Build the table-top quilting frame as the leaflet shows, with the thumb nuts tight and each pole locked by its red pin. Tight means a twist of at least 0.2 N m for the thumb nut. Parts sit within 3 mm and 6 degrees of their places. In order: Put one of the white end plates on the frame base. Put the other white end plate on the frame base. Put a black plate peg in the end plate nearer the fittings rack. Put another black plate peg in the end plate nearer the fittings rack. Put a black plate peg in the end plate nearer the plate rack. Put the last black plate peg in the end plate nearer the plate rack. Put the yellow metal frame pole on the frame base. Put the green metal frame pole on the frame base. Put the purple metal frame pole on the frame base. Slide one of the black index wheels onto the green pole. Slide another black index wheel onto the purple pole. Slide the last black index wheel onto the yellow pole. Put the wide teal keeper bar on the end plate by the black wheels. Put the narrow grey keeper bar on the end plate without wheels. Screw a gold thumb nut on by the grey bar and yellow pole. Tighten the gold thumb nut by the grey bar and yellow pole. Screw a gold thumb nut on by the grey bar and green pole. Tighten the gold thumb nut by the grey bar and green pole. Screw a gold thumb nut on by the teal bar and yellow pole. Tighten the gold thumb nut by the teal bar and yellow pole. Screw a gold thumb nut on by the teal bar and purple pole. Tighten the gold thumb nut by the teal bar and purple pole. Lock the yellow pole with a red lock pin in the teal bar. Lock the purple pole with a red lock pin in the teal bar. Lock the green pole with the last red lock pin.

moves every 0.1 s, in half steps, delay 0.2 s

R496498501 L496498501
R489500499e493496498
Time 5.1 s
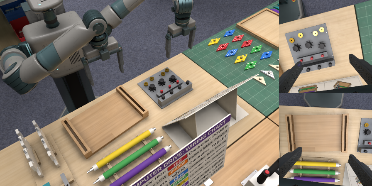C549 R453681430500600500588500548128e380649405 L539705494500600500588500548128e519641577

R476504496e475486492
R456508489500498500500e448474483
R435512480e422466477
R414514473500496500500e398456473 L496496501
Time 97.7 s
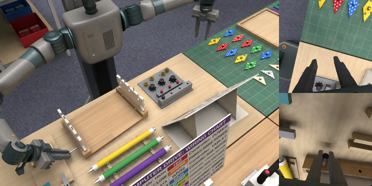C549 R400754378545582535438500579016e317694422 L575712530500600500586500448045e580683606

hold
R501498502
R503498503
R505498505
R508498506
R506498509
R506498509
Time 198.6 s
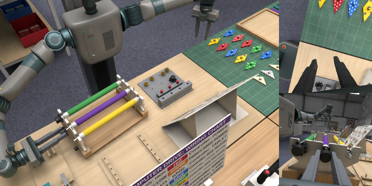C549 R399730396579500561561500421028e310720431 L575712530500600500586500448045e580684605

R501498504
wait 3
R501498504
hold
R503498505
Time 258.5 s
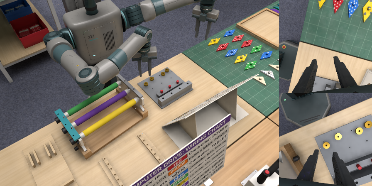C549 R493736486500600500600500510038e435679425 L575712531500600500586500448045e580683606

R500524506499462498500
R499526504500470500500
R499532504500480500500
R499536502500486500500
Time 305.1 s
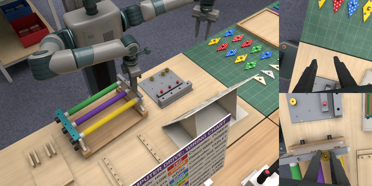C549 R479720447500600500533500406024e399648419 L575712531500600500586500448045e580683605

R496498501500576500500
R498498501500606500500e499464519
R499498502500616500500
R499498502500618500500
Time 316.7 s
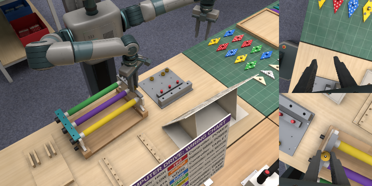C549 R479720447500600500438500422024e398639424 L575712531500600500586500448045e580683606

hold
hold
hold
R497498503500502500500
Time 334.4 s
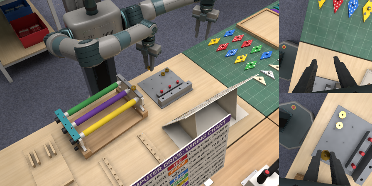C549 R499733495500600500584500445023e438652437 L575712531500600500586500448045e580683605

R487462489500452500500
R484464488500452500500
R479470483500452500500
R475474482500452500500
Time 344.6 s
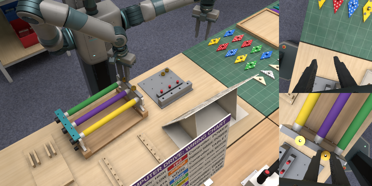C549 R467720462501600500413501549023e394608452 L575712531500600500586500448045e580683605

R496500501501498502515
R496500501501498502511
hold
hold
hold
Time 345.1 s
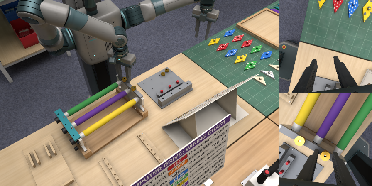C549 R467720462500600500413500549034e395608452 L575712531500600500586500448045e580683605

hold
R498498501499478498500
R498498501499454498500
R498500501500418500500
R496500499500392500500
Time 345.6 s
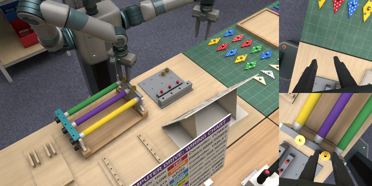C549 R467720462500600500410500544034e395609452 L575712531500600500586500448045e580683605

R498500501500374500500
R498498499499368498500
R498498501500364500500e496562437
R496498501500364500500
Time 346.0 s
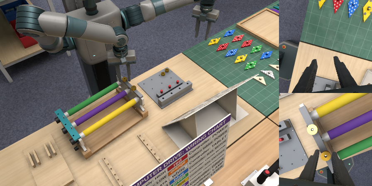C549 R467720462500600500401500484034e393616443 L575712530500600500586500448045e580683605

R496500501500364500500
R498500501500364500500e503562448
R498500501500364500500
R498498501500364500500
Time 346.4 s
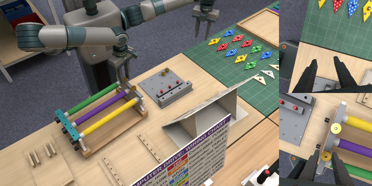C549 R467720462500600500441500419034e392626432 L575712531500600500586500448045e580683605

R496498501500364500500e506558459
R496500501500364500500
R496500501500364500500
R498500501500364500500e508556469
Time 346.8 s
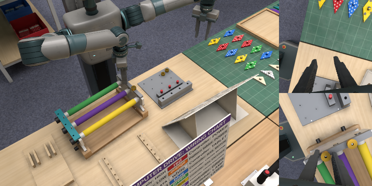C549 R467720462500600500516500401034e393636425 L575712531500600500586500448045e580683606

R498498501500364500500
R496498501500364500500
R496498501500364500500e512554476
R496498499500364500500
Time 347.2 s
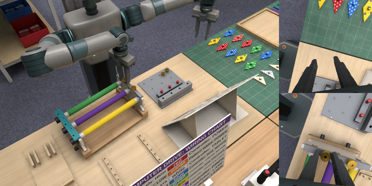C549 R467720462500600500581500441034e394645420 L575712531500600500586500448045e580683606

R498498499500364500500e514550482
R498500501500364500500
R498500501500364500500
R497500503500364500500e519548487
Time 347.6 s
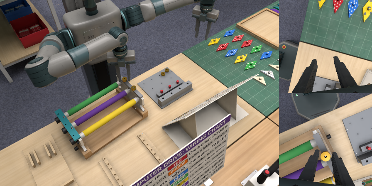C549 R467720462500600500599500516034e395654416 L575712531500600500586500448045e580683606

R496498501498364501500
R498498501498364501500
R498500501498364501500e518546491
R498500501500366500500
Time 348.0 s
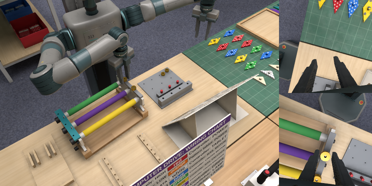C549 R467720462500600500559500581034e398662413 L575712531500600500586500448045e580683606

R498498499500386500500
R498498499500410500500
R496498501500444500500
hold
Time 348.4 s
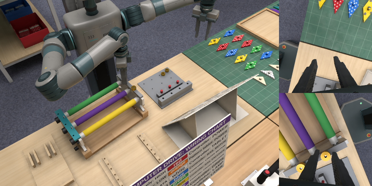C549 R467720462500600500491500600034e401669412 L575712531500600500586500448045e580684605

hold
R498498501
hold
hold
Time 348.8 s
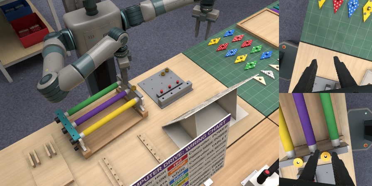C549 R467720462500600500473500596034e402672411 L575712531500600500586500448045e580684605

R498498501500500500466
hold
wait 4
R496500501499522498500e496488501
R496500501499548498500
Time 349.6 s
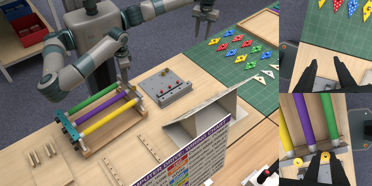C549 R467720462500600500473500596023e402672412 L575712531500600500586500448045e580684605

R496500501500582500500
R496500501500608500500e487464507
R496500501500626500500
R496500501500634500500
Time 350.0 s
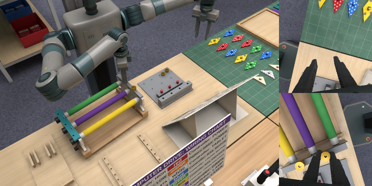C549 R467720462500600500495500600023e401669412 L575712531500600500586500448045e580683606

R496500501500636500500e487454512
R497500503500636500500
R497500503500636500500
R497498503500636500500e489454515
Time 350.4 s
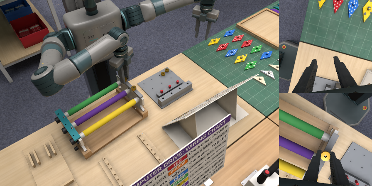C549 R467720462500600500564500577023e398662413 L575712531500600500586500448045e580683606

R496498501500636500500
R496498501500636500500e489450520
R496498501500636500500
R496498501500638500500
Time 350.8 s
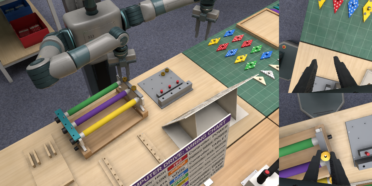C549 R467720462500600500600500510023e396654416 L575712531500600500586500448045e580683606

R498498501500638500500e492448525
R498498501500636500500
R498498501500636500500
R498498501502636499500e493446531
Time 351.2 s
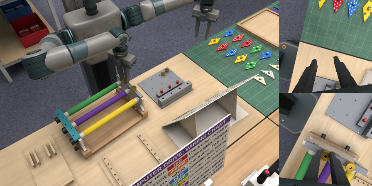C549 R467720462500600500577500436023e394646419 L575712531500600500586500448045e580683606

R498498501502636499500
R498498501500636500500
R498498501500636500500
R498498501500638500500e499444546
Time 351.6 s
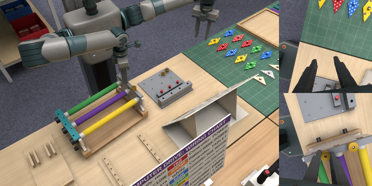C549 R467720462500600500510500400023e393636424 L575712531500600500586500448045e580683606

R498498501500638500500
R498498501500636500500
R498498501500636500500
R498498501500636500500e510438562
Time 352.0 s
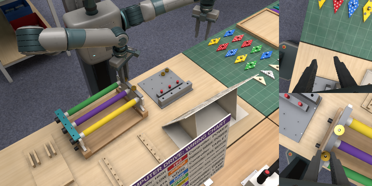C549 R467720462500600500436500423023e392627432 L575712531500600500586500448045e580683605

R498498501500636500500
R498498501500634500500
R498498501500614500500
R496498499500590500500
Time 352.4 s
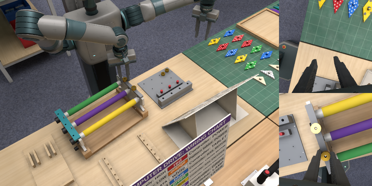C549 R467720462500600501400500490023e393617441 L575712531500600500586500448045e580683605

R496498499500556500500
hold
hold
hold
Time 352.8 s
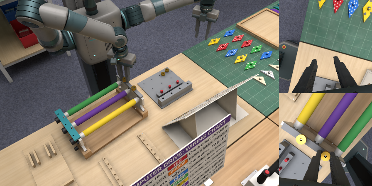C549 R467720462501600500411500545023e394610450 L575712531500600500586500448045e580683605

hold
R496498501499500502514
R496498501499500502511
hold
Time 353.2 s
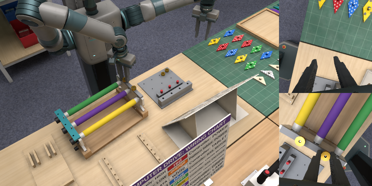C549 R467720462501600501413500549023e394609451 L575712531500600500586500448045e580683605

R499498502500500500500
hold
hold
hold
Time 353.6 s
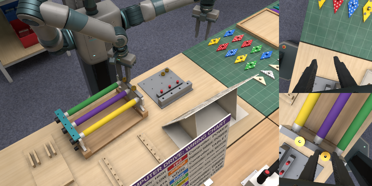C549 R467720462500600500413500549034e395609451 L575712531500600500586500448045e580683605

R496500501500478500500
R496500501500452500500
R496500501500418500500
R498498501500392500500
R498498499500374500500
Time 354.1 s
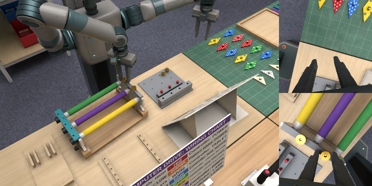C549 R467720462500600500408500540034e394610449 L575712531500600500586500448045e580683605

R498498499499366498500e493560434
R496500501499364498500
R496500501500364500500
R496500501500364500500
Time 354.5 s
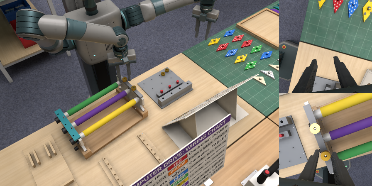C549 R467720462500600500403500474034e392619439 L575712530500600500586500448045e580683605

R498500501500364500500e504562451
R498500501500364500500
R498498501500364500500
R498498501500364500500e506560461
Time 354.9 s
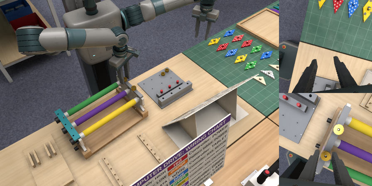C549 R467720462500600500450500414034e392629429 L575712531500600500586500448045e580683606

R498498501500364500500
R496498501500364500500
R497498503500364500500e511554470
R496498501500364500500
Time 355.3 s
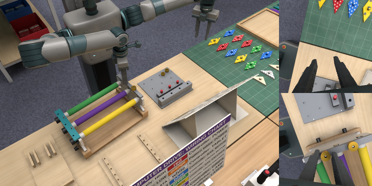C549 R467720462500600500526500403034e393639423 L575712531500600500586500448045e580683606

R498500501500364500500
R496500501500364500500e513554478
R496500501500364500500
R496500501500364500500
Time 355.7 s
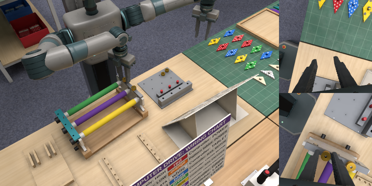C549 R467720462500600500586500450034e394648418 L575712531500600500586500448045e580683606

R498498501500364500500e516548483
R498500501500364500500
R498500501498364501500
R498500501498364501500e518548489
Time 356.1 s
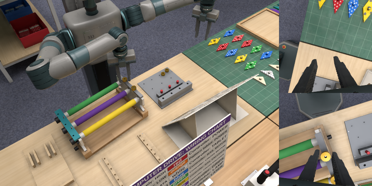C549 R467720462501600500597499525034e396657415 L575712531500600500586500448045e580683605

R498498501498364501500
R496498501500364500500
R496498501500368500500e516544492
R496500501500386500500
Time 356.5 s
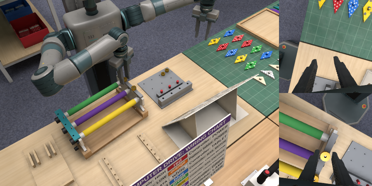C549 R467720462500600500551500586034e399664413 L575712531500600500586500448045e580684605

R498500501498410501500
R499500502500444500500
R498498501500472500500
R496498501
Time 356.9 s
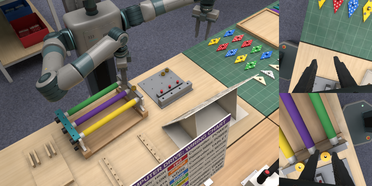C549 R467720462500600500485500599034e401671412 L575712531500600500586500448045e580683605

hold
hold
hold
R498498501500500500466
